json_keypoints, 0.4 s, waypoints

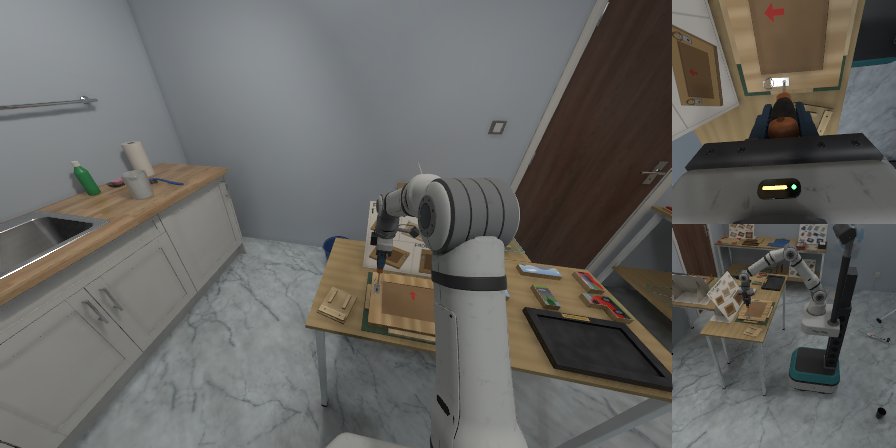R 616 113 984, 0 1 -100, -100 2 0, 33. Base. Camera 11 166 1531, 82 15 -55, 18 -98 0
{"arm": {"points": [616.1, 112.2, 1104.3, 642.7, 112.8, 984.4, 590.2, 113.6, 984.2]}, "base": [0.0, 0.0, 0.000]}

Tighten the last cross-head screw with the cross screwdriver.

{"arm": {"points": [616.3, 112.0, 1100.2, 626.9, 113.0, 980.2, 606.3, 113.3, 980.2]}, "base": [-0.2, 0.0, 0.000]}
